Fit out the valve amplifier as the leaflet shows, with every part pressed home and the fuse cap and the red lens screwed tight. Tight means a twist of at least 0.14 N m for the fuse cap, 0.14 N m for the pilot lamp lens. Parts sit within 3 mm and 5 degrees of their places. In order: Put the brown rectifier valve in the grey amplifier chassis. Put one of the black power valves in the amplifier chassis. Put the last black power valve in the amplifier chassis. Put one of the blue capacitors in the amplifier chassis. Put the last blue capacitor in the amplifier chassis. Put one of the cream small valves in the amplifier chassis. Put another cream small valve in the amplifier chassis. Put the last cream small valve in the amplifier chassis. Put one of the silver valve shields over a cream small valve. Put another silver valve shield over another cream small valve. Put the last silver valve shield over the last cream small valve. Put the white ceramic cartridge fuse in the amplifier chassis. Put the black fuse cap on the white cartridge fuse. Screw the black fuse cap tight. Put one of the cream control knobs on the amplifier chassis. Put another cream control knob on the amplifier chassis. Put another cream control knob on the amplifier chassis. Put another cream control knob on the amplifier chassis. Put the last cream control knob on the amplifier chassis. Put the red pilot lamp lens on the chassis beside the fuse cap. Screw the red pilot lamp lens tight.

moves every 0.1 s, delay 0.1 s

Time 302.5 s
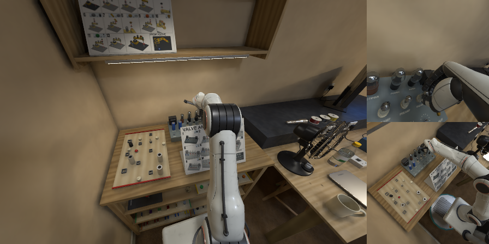C538 R535651458498600509550493586009t520550676i533581678m508579678r485561579l468559572e527556323

R499501498
R499502499
R500503499
hold
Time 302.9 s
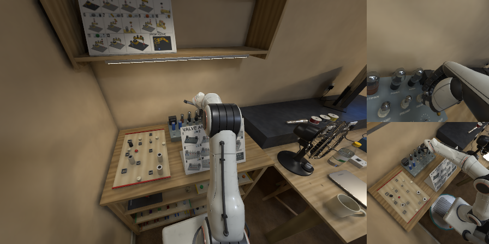C538 R534651459498600509550493586009t520550677i533581678m508579678r485561579l468559572e525556324

R499503498
R499502499
R500501499
hold
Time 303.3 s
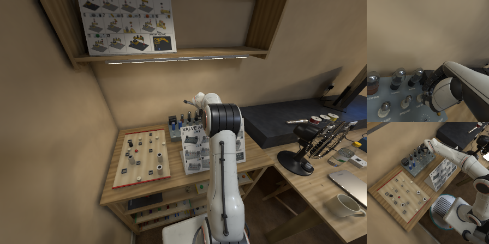C538 R534651459498600509550493586009t520550677i533581678m508579678r485561579l468559572e525556324

R499500498
R500500499
hold
R500499499
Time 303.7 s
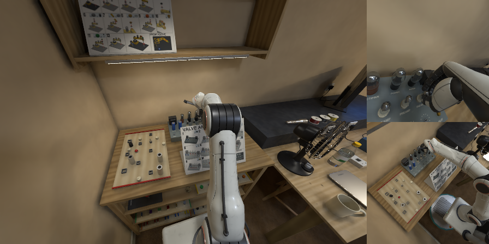C538 R535651458498600509550493586009t520550677i533581678m508579678r485561579l468559572e527556323

hold
R499501500
R500502500
R500502499
hold
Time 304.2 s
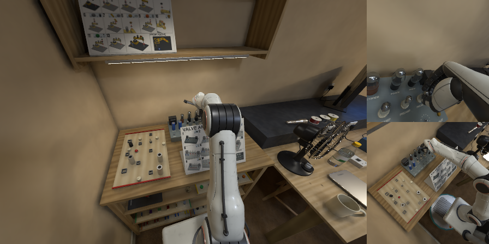C538 R534651459498600509550493586009t520550677i533581678m508579678r485561579l468559572e525557324

hold
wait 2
R499502499500498500500
R499501499500497500500
R500501499500496501500
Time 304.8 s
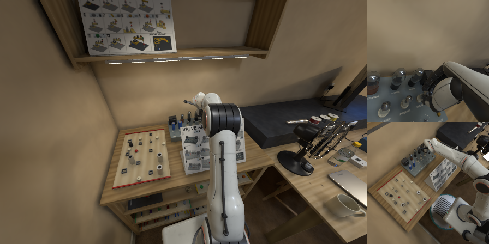C538 R534651459498600509549493587009t520550677i533581678m508579678r485561579l468559572e525556324

R500501499500496501500
R500501498500496500500
R500501498500497500500
hold
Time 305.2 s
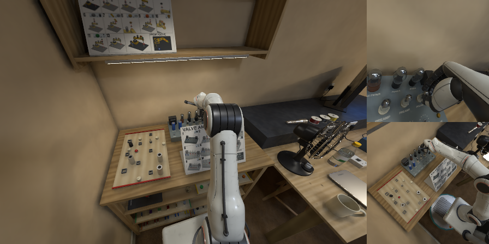C538 R534651459498600509545493589009t521550677i533581678m508579678r485561579l468559572e526556324

hold
hold
R500501499500498501500
R500501499500496501500
R500501499500496500500
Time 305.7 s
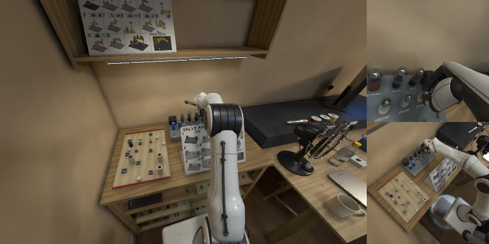C538 R534651459497600509544493590009t521549677i533581678m508579678r485561579l468559572e526556323

R500501499500496500500
R499501499500496500500
R500501499500497501500
R500501498500498501500
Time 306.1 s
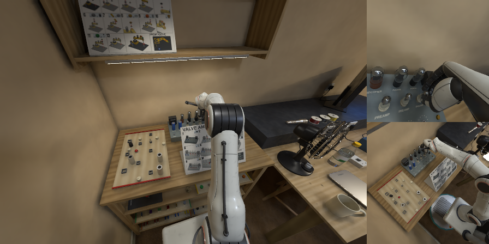C538 R534651459497600508539493592009t522549677i533581678m508578678r485561579l468559572e527556323

hold
hold
R499501499
R499501499500501500500
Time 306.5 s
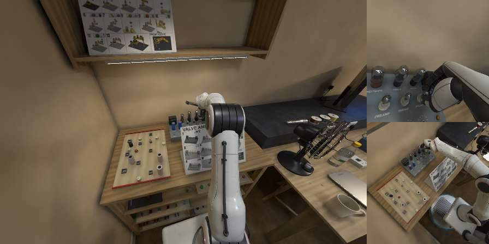C538 R534651459497600509538493592009t522549677i533581678m508578678r485561579l468559572e527556323

R499501499500503500500
R499502499500504500500
R499502499500505500500
R499501499499505500500
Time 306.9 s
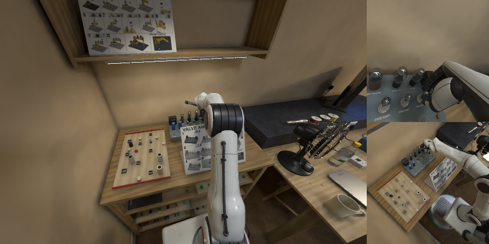C538 R534651459497600509542493590009t521549677i533581678m508578678r485561579l468559572e526556323

R499501498499505501500
R500502498500503501500
R500501498500501500500
hold
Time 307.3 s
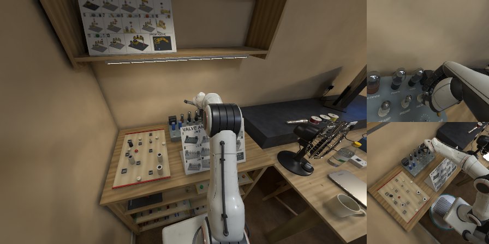C538 R534651459497600509548494587009t521549677i533581678m508579678r485561579l468559572e526556324

R499501499
hold
R499501499500501500500
R499501499500503500500
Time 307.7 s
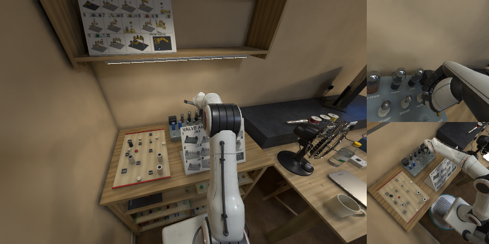C538 R534651459498600509549493587009t520549677i533581678m508579678r485561579l468559572e525556324

R499501499500504501500
R499501499500504501500
R500501499500503500500
hold
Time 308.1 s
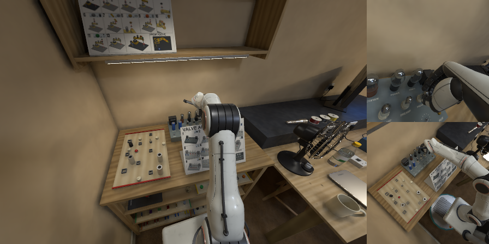C538 R534651459498600509554493584009t520550677i533581678m508579678r485561579l468559572e525557324

hold
R500502499
R500504499
R500505499500501500500
R500505498499502500500
R500505498
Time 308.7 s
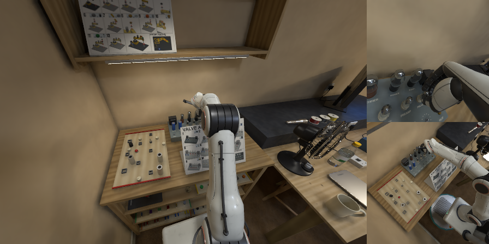C538 R534651459499600509555493583009t519550676i533581678m508579678r485561579l468559572e524557325

R500505499500501501500
R500505499500502501500t503528490
hold
R500504498
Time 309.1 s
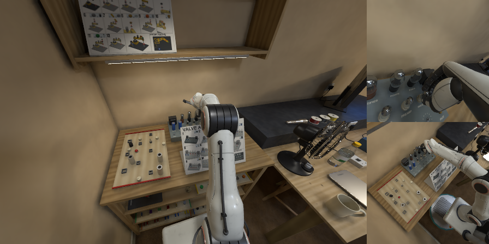C538 R534652459498600509557494582009t519550676i533581678m508579678r485561579l468559572e524557325

hold
hold
R500504499
R500507499
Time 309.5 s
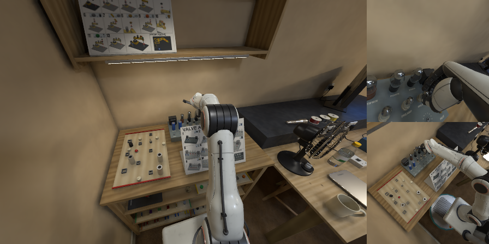C538 R534652459498600509558494581009t519550676i533581678m508579678r485561579l468559572e524558325

R500509498
R500509498
R500510498
R500509498t504528490m500493497
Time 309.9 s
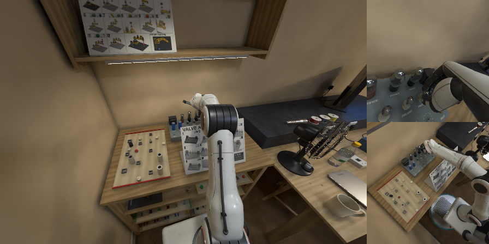C538 R534653459498600509558493581009t519550676i533581678m508579678r485561579l468559572e524558326

R500509498
R500510498
R500511498
R500512498
Rt505532488i497483494m500487493
R500513498
hold
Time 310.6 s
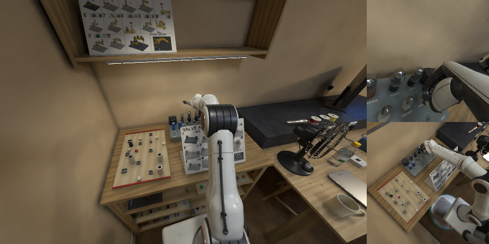C538 R536655459498600510557493582009t520550676i534581678m508580678r485561579l468559572e527559326

hold
R499510499
R499508499
R499506499
R499505499
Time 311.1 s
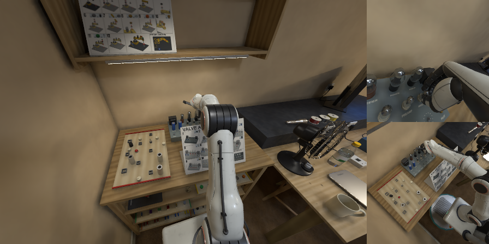C538 R536655459498600510557493582009t520550676i534581679m509580678r485561579l468559572e527559326

hold
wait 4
R500503499
R500501499
R500499499
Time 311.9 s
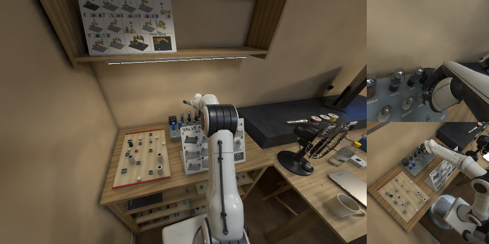C538 R534654459498600509558494581009t520550676i534581679m509580678r485561579l468559572e524558326

R499497499
hold
hold
hold
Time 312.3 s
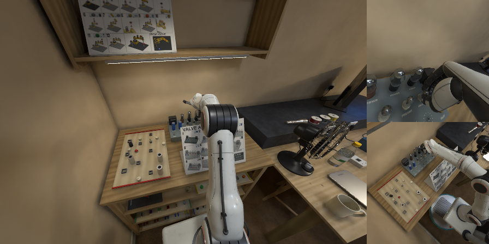C538 R535653458498600509558494581009t520551676i534582679m509580678r485561579l468559572e525558324

R500497499
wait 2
Rt502516495i498491497m500493497
Rt500501500i500499500m500499500l500500501
Rt500499500i500501500m500501500l500500501
Rt500499500i500502500m500502500l501500500
Rt500499499i499502499m500503499l501500500
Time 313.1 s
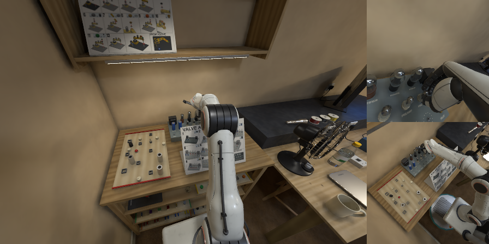C538 R534653459498600509558494582013t520548677i535583679m509581678r485561579l468559573e524558325

Rt500498500i499502500m500503500
Rt501494500i499507500m500507500r500498505l501498503
Rt501495500i500505500m500506500l501498504
Rt501498500i500502499m500504500r501497510l501497508
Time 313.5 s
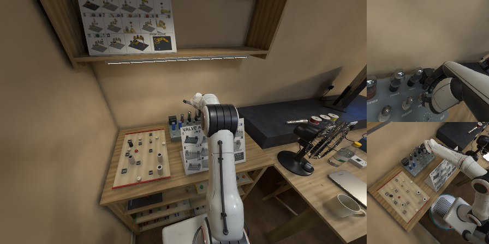C538 R534653459498600509558494582022t520544677i534588679m509587678r485560582l468558574e524558325

Rr500499506l501499505
Rm500499500r500500505
Rt500501500r500500503l501500502
R500497499r500500503l500500502
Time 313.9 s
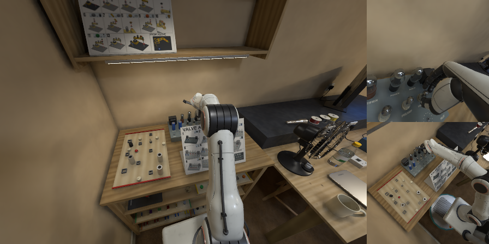C538 R534653459498600509558494582024t521544677i534589678m509589678r486558589l469556580e524558325

R500492499r500500503l500500502
R500482499r500499502l500500502
R500473499r500499502l501500502
R499472499
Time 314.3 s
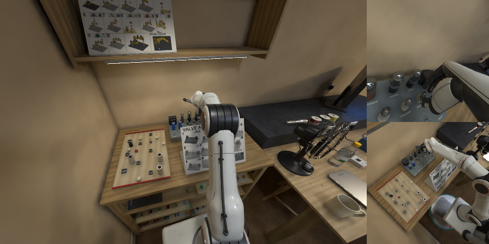C538 R534650459498600509558494582023t521544677i534589678m509588678r486558593l469556583e524557324

R499478499l501499501
R500489499
R500495500
hold
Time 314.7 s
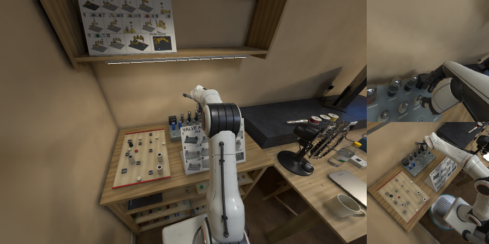C538 R533641459498600509557494582023t521544677i534589678m509588678r486557594l470555584e524555322

hold
hold
R498498495t500494500i500506500m500506500
R494497491t500489500i500511500m500512500
R488496484501500499500t500487500i500513500m500514500
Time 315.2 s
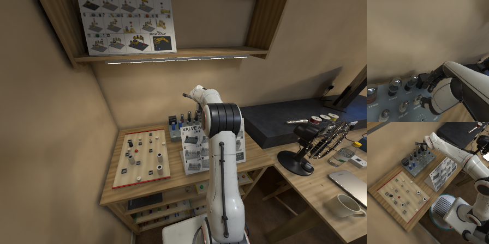C538 R533641458498600509558494582025t521543677i534590678m509590678r486557594l470555584e524555322

R483495477m500509500
R478494471501499499500
R474493467501499499500
R471496467
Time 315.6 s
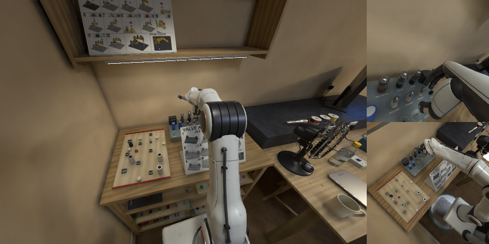C538 R525638448499599511557491582051t521531677i534603678m509603678r486557594l470555584e522549314

R469498470500500500500
R466502473
R464503474
R464503475
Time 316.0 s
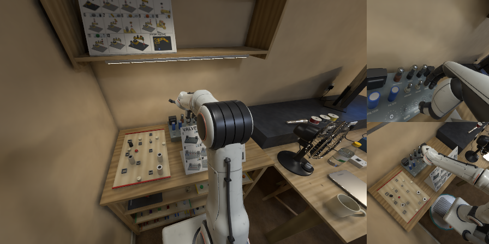C538 R512638435500599513557490582051t521530677i534603678m509603678r486557594l470555584e520544302

R464502475
R464502476
R463502475
R464502475
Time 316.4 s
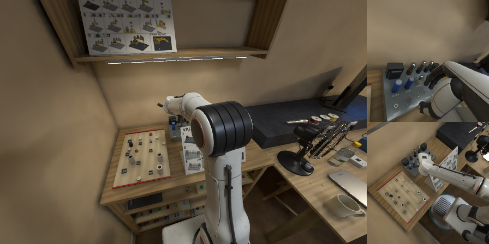C538 R496639424500599512557490582051t521530677i534603678m509603678r486557594l470555584e517542297

R465502476
R464502475
R464502475
R466503473
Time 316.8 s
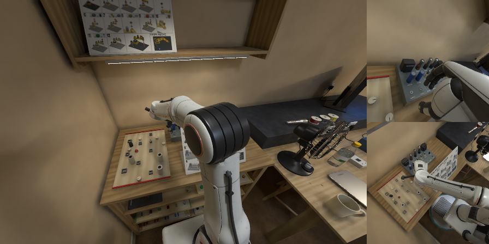C538 R480640414500599512557490582051t521530677i534603678m509603678r486557594l470555584e513541293

R471504471
R477504467
R481504463
R485505460
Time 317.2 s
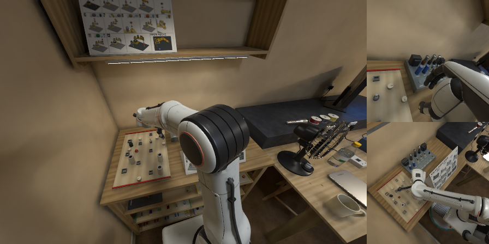C538 R469642403500599512557490582051t521530677i534603678m509603678r486557594l470555584e511540288

R486507459
R486508460
R487509462
R491513468
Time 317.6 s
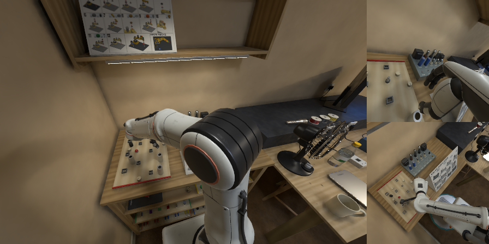C538 R463646385500599513557490581051t521530677i534603678m509603678r486557594l470555584e514538283

R495516476
R498514485
R500510492
R501505496
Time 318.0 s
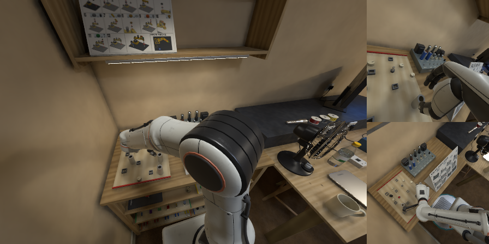C538 R461651377500599512557490581051t521530677i534603678m509603678r486557594l470555584e514538281

hold
hold
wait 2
R501502500
R501505500
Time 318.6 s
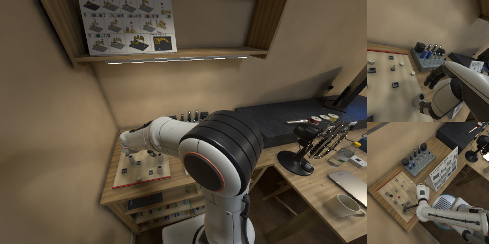C538 R461653376500599511557491582051t521530677i534603678m509603678r486557594l470555584e514538281

R502510500499500500500
R503514500
R502516500
R501515499
